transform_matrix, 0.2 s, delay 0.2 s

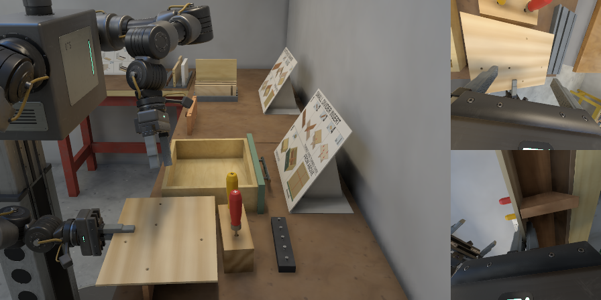R 282 -235 889, 100 5 0, 0 0 -100, 5. L 366 -194 1062, 17 -42 -89, -7 -91 41, 110. Base. Camera 530 -995 1469, -1 91 -42, 100 2 0
right matrix: 0.049 0.002 0.999 0.282 -0.999 -0.003 0.049 -0.235 0.003 -1.000 0.002 0.889; gripper: 0.005
left matrix: 0.982 -0.074 0.175 0.366 0.006 -0.909 -0.418 -0.194 0.190 0.411 -0.892 1.062; gripper: 0.110
base: 0.000 0.000 0.000

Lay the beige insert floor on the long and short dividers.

right matrix: 0.050 0.003 0.999 0.281 -0.999 -0.003 0.050 -0.235 0.003 -1.000 0.003 0.888; gripper: 0.020
